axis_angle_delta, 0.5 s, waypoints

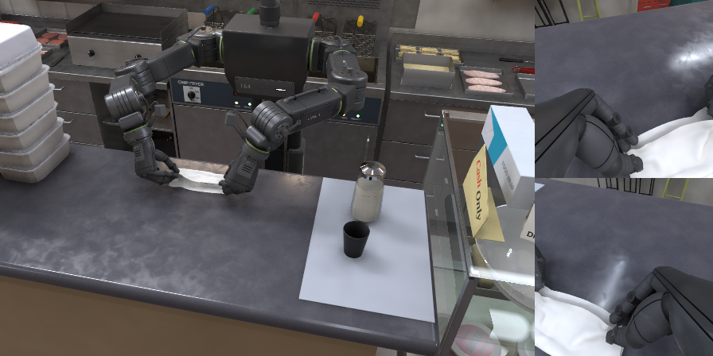R 657 -105 1235, -35 54 -76, 91 0 -41, 3, tips 10 17 106, 18 33 102, 5 33 103, -8 36 47, -18 35 43. L 660 19 1235, -35 -55 -76, -91 0 41, 9, tips 9 -12 105, 18 -33 102, 5 -34 103, -9 -36 47, -18 -35 43. Camera 1473 297 1900, -78 -17 -60, -21 98 1

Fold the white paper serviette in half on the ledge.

right position: 0.3 0.0 0.1; rotation: -0.32 -0.72 -0.62 0.2; gripper: 0.9; thumb: -0.1 -0.6 -0.1; index: 0.0 0.2 0.1; middle: 0.0 0.1 0.1; ring: 0.0 0.0 0.0; little: 0.0 -0.1 0.1
left position: 0.2 0.0 0.1; rotation: 0.14 -0.85 0.50 0.1; gripper: 0.9; thumb: 0.0 0.0 0.0; index: 0.1 -0.1 0.1; middle: 0.0 0.0 0.0; ring: 0.0 0.1 0.0; little: 0.1 0.1 0.0
